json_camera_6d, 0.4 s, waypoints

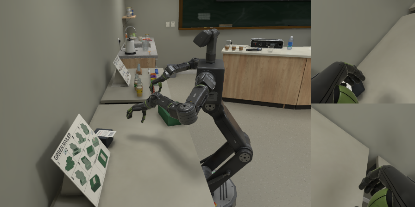R -2 -98 2012, -11 92 38, -99 -14 3, 35, tips 15 22 124, 21 71 125, 4 72 125, -12 73 122, -27 74 110. L -123 96 1544, -23 87 44, 91 35 -22, 68, tips 15 -5 124, 21 -86 125, 4 -90 125, -12 -91 122, -27 -90 109. Base. Camera 1610, -1 -93 -38
{"right": {"position": [-0.002, -0.098, 2.012], "rotation": [-0.084, 0.374, -0.924, -0.990, -0.138, 0.034], "gripper": 0.035, "thumb": [0.015, 0.022, 0.124], "index": [0.021, 0.071, 0.125], "middle": [0.004, 0.072, 0.125], "ring": [-0.012, 0.073, 0.122], "little": [-0.027, 0.074, 0.110]}, "left": {"position": [-0.123, 0.096, 1.544], "rotation": [0.344, -0.353, 0.870, 0.910, 0.355, -0.216], "gripper": 0.068, "thumb": [0.015, -0.005, 0.124], "index": [0.021, -0.086, 0.125], "middle": [0.004, -0.090, 0.125], "ring": [-0.012, -0.091, 0.122], "little": [-0.027, -0.090, 0.109]}, "base": [0.000, 0.000, 0.000]}

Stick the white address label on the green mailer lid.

{"right": {"position": [-0.001, -0.098, 2.012], "rotation": [-0.084, 0.376, -0.923, -0.990, -0.135, 0.035], "gripper": 0.035, "thumb": [0.015, 0.022, 0.124], "index": [0.021, 0.072, 0.126], "middle": [0.004, 0.072, 0.126], "ring": [-0.012, 0.073, 0.122], "little": [-0.027, 0.074, 0.110]}, "left": {"position": [-0.143, 0.117, 1.520], "rotation": [0.337, -0.351, 0.874, 0.814, 0.575, -0.083], "gripper": 0.038, "thumb": [0.015, -0.022, 0.124], "index": [0.021, -0.072, 0.125], "middle": [0.004, -0.076, 0.125], "ring": [-0.012, -0.072, 0.122], "little": [-0.027, -0.075, 0.109]}, "base": [0.000, 0.000, 0.000]}
